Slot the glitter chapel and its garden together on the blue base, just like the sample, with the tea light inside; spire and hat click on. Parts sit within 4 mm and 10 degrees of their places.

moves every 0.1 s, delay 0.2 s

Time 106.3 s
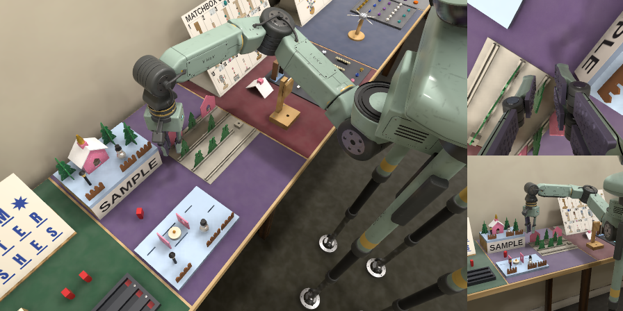C554 R456674384500600499401500514020e526625441

R493499543500528500500
R495506529501519500500
R497513516501510500500
R498511506
hold
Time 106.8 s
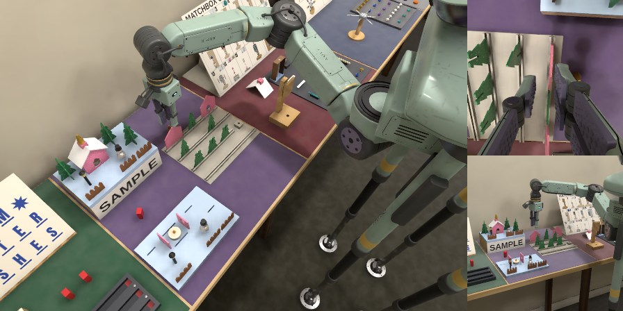C554 R452674407500600500420500560020e533624446

R500500500500500500500
hold
R500502500
R499508500
R498515501
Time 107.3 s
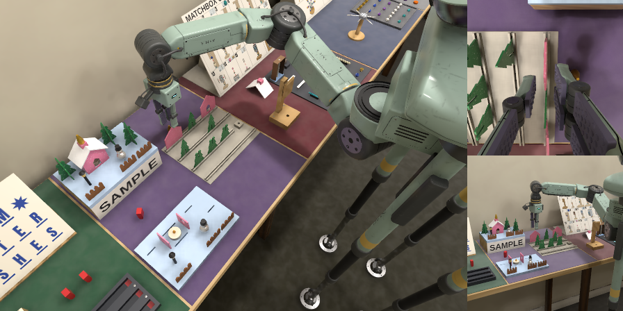C554 R452677409500600500422500562020e533625447

R498521501
R499523500
R500522500
R500519500
R500511500
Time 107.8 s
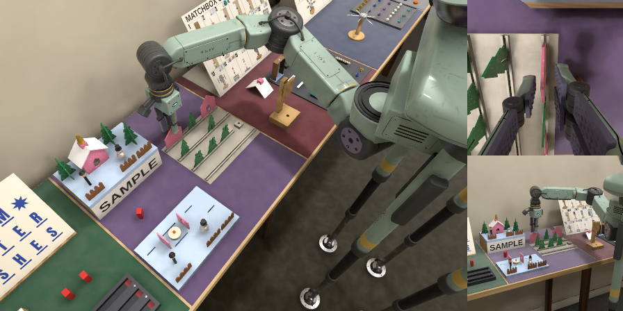C554 R451686409500600500422500562020e532629447

hold
R500500500
R500500500500500500480
hold
hold
hold
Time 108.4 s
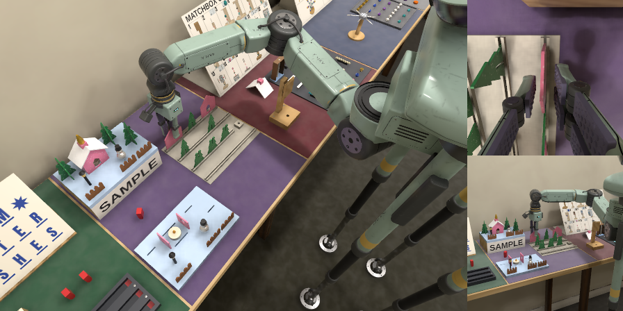C554 R451690409500600500422500562020e532631448

hold
hold
hold
hold
hold
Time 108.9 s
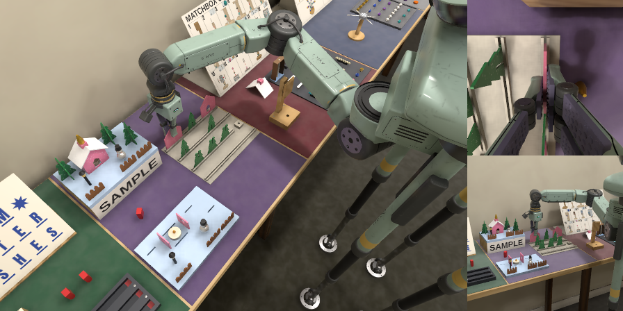C554 R451690409500600500422500562002e532631448

hold
R500488500
R500476499
R501468495
R501468488
